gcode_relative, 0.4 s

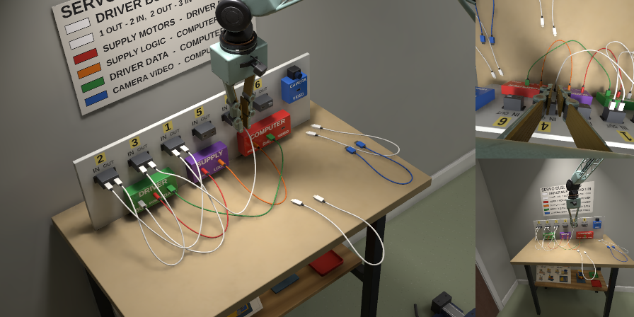R 550 -688 181, 0 -7 -100, 100 -1 0, 12. Base. Camera 1314 474 1198, -41 -65 -64, -81 59 -8

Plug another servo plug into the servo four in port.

G91 G1 X0.4 Y-11.6 Z-0.8 A0.0 B0.0 C0.0 S6.7
